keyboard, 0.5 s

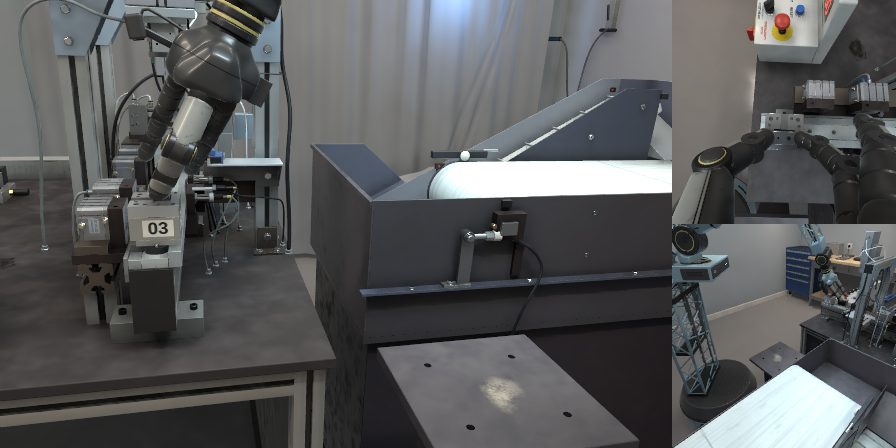R -193 154 615, -43 90 -10, -22 0 98, 25, tips 0 -25 176, 30 98 175, 0 23 178, -30 107 171. Camera 484, 1 32 95, 100 -4 0

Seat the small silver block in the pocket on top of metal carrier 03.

> a1 f3 x15
